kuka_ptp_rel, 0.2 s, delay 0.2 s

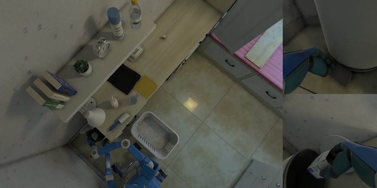R joints 86 19 -66 73 29 -88 64, 703 51 474, 28 -27 -92, 96 2 29, 56, tips 17 11 125, 21 83 125, 4 83 125. L joints 26 13 -42 62 2 -50 104, 604 62 27, 15 -47 -87, -72 -66 24, 0, tips 15 -46 122, 21 -49 124, 5 -42 121. Torso joints 19. Base. Camera 483 -496 2279, 11 -11 -99, -69 -72 0

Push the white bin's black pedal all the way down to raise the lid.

R: PTP_REL {A1 0.90, A2 0.36, A3 -1.44, A4 -0.28, A5 1.32, A6 0.74, A7 0.78}
R: GRIP(41.4)
R: SET_thumb({thumb_x -1.6, thumb_y 0.7, thumb_z -0.9})
